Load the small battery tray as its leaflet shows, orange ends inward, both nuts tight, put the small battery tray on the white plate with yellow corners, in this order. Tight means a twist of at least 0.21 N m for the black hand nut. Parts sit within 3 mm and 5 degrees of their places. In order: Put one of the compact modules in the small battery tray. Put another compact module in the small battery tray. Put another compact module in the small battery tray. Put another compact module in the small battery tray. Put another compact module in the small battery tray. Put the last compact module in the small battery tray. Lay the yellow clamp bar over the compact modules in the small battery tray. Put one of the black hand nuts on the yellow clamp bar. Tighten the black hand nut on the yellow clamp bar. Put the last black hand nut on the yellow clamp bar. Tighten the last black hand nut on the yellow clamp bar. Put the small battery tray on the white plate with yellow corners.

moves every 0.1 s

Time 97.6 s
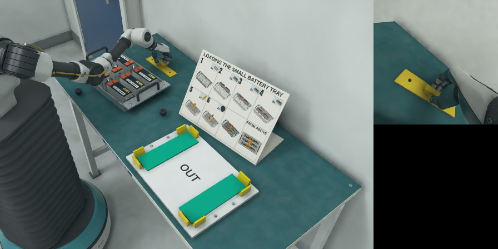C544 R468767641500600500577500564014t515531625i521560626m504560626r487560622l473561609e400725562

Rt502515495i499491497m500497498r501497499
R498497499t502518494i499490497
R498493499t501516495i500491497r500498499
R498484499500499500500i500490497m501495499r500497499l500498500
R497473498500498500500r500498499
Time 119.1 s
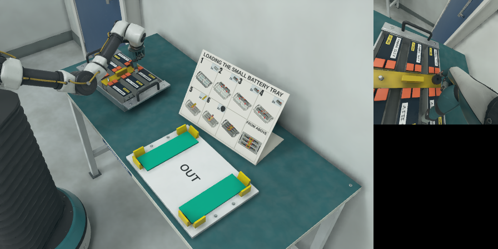C544 R441753612503599485477515596074t515488623i516611621m506544574r490540566l479539559e397719537

R513498484i496498500
R506499479i498496501
R497499479i501495503
R489499483i503495503
R483499490i504497502
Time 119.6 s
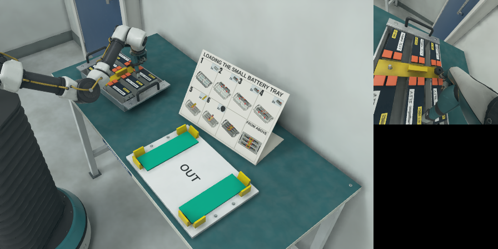C544 R443753604503599485479516597071t515488623i510605623m506544574r490540566l479539559e401721528

R479498499i504499501
R480498506i505503500
R486498513i504506499
R493498517i503508498
R501498517i501510497
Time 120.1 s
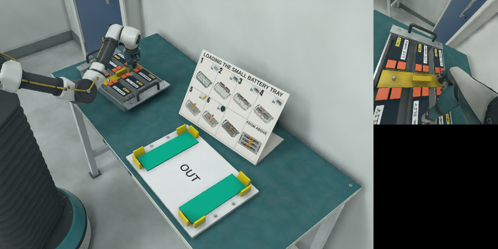C544 R435753607503599484478516596069t515488623i518600626m506544574r490540566l479539559e398723530

R509498515i500509496
R514498509i499507497
R517497502i497504498
R517497493i495503498
R515498486i494499500
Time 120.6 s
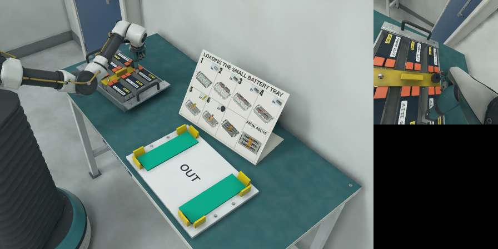C544 R442753611503599485477515596075t515488623i517613621m506544574r490540566l479539559e398719537

R508499481i496496501
R500499479i498493503
R491498481i501490504
R485498486i504489505
R484499492i505490505
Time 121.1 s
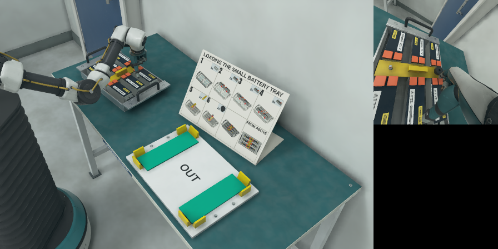C544 R442753603503599485480515597070t515488623i511603624m506544574r490540566l479539559e402721526

Ri505496502
Ri504500501
Ri501503499
R500499499i500505499
Ri499506498
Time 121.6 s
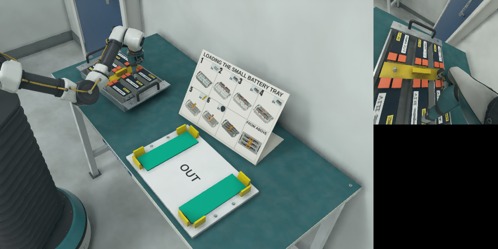C544 R440753603503599485478516596070t515488623i516602625m506544574r490540566l479539559e401722526

Ri499506498
R493497502i499506498
R487497505
R486498511i500507497
R489498516i500509497
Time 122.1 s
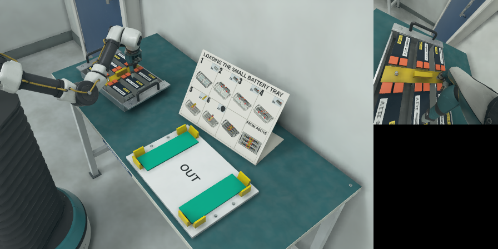C544 R436753605503599484478516596068t515488623i516599626m506544574r490540566l479539559e400723527

R496498519i500512496
R504498518i498513495
R512498512i497509496
R516498505
R515497496i499496502
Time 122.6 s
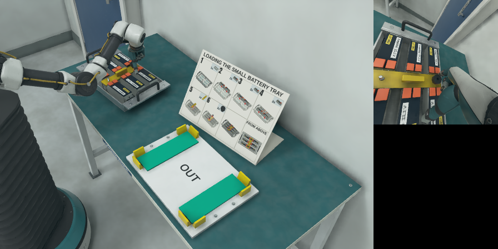C544 R441753612503599484478516596075t515488623i515613621m506544574r490540566l479539559e397720537

R512497489i500494503
R507497484i500493503
R502498481i501490504
R493499481i503490505
R486499484i505490505
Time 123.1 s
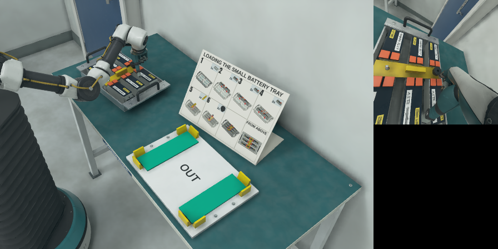C544 R443753604504599485479516597071t515488623i511604624m506544574r490540566l479539559e401720529

R480499492i506494503
R479498501i504499501
R484499509i500503499
R489499514i499505498
R496498516i498507498
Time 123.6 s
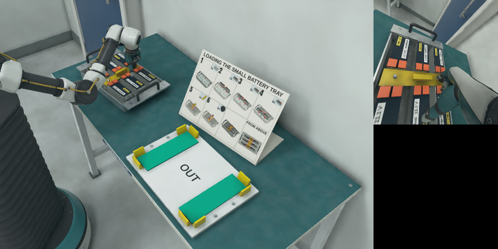C544 R436753607503599484478516596068t515488623i517598626m506544574r490540566l479539559e399724529

R503498517i497510497
R511498513i497510496
R516497507i496508497
R518498498i495504498
R517498490i496500499
